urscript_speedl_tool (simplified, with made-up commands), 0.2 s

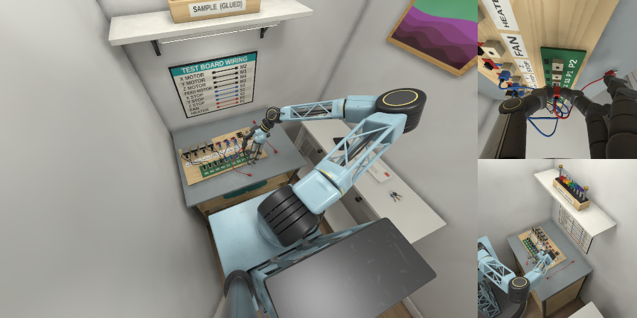R 41 811 589, -56 80 -22, 41 3 -91, 10, tips 0 -18 176, 30 94 177, 0 14 178, -30 106 172. Base. Camera 901, 0 84 54, 100 0 0

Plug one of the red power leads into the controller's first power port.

speedl(in_tool([0.007, -0.006, 0.048, 0.01, -0.03, 0.04]), a=5)
rq_move(255)
set_thumb([0.000, -0.005, 0.005])
set_index([0.000, 0.000, 0.000])
set_middle([0.000, 0.000, 0.000])
set_ring([0.000, 0.000, 0.000])
set_base([0.000, 0.000, 0.00])
